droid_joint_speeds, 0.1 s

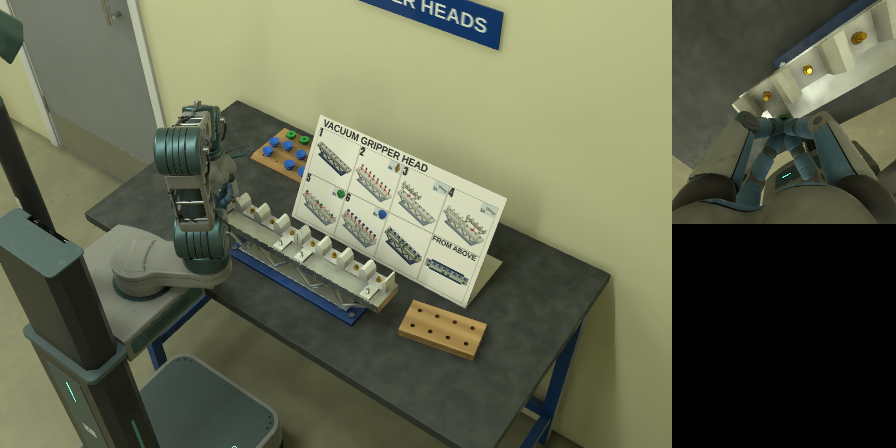R joints 59 -96 -13 136 0 57 -155, 334 0 158, 0 0 -100, -98 -21 0, 2, tips 0 -10 155, 10 0 155, 0 10 156, -10 0 155. Torso joints 591. Base. Camera -648 -1170 1579, 55 44 -71, 60 -80 -3

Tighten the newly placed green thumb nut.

[-0.01, 0.02, 0.05, 0.05, 0.00, -0.09, -0.01, 1.00, 0.000, -0.010, 0.005, 0.000, 0.000, 0.000, 0.000, 0.008, 0.009, 0.000, 0.000, 0.000, -0.001, 0.000, 0.000, 0.00]
